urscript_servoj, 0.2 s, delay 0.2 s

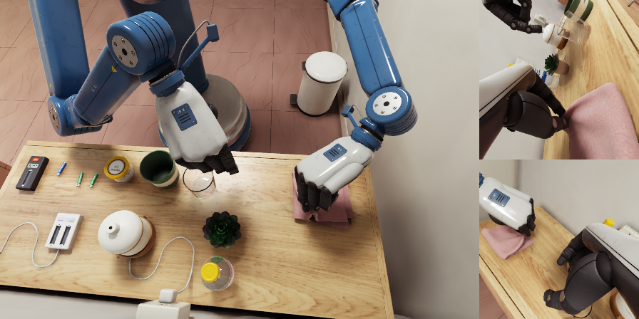R joints 25 32 -14 127 25 -102 55, 681 -259 167, 8 25 -97, 94 -35 -1, 38, tips 21 26 176, 22 107 178, 9 62 106, -14 57 94, -30 56 85. L joints 67 6 -69 47 111 -56 -102, 888 -167 61, 35 -37 -86, 42 88 -21, 0, tips 21 -54 178, 24 -75 179, 9 -65 89, -15 -61 80, -31 -60 72. Torso joints 375. Camera 916 -390 671, -36 25 -90, 65 76 -4
servoj([0.4291, 0.5549, -0.2523, 2.2128, 0.4417, -1.7716, 0.9557]) # right
rq_move(184) # right
set_thumb([0.021, 0.026, 0.176]) # right
set_index([0.022, 0.107, 0.178]) # right
set_middle([0.009, 0.062, 0.106]) # right
set_ring([-0.014, 0.057, 0.094]) # right
set_little([-0.030, 0.056, 0.085]) # right
servoj([1.1671, 0.0989, -1.2026, 0.8188, 1.9366, -0.9785, -1.7879]) # left
rq_move(255) # left
set_thumb([0.021, -0.054, 0.178]) # left
set_index([0.024, -0.075, 0.179]) # left
set_middle([0.009, -0.065, 0.089]) # left
set_ring([-0.015, -0.061, 0.080]) # left
set_little([-0.031, -0.060, 0.072]) # left
set_torso([0.375])

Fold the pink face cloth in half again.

set_middle([0.009, 0.061, 0.105]) # right
set_little([-0.030, 0.056, 0.084]) # right
servoj([1.1455, 0.0869, -1.1963, 0.7939, 1.9214, -0.9536, -1.8047]) # left
set_thumb([0.025, -0.091, 0.162]) # left
set_index([0.030, -0.038, 0.162]) # left
set_middle([0.009, -0.064, 0.089]) # left
set_ring([-0.015, -0.061, 0.079]) # left
set_little([-0.031, -0.059, 0.072]) # left
